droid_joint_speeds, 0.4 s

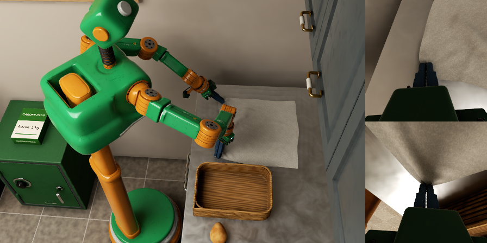R joints 65 72 -96 100 82 -73 24, 263 -312 15, -21 -2 -98, 10 -100 0, 2. L joints 71 -15 -118 49 51 -40 68, 463 -113 16, 53 -26 -81, -45 -89 -1, 2. Torso joints 917. Camera -345 -962 1394, 35 50 -79, 78 -63 -6

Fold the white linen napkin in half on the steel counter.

[0.00, -0.02, 0.00, -0.01, 0.00, -0.01, 0.01, 1.00, -0.05, 0.01, 0.10, -0.01, -0.08, -0.04, -0.05, 0.99, 0.001]
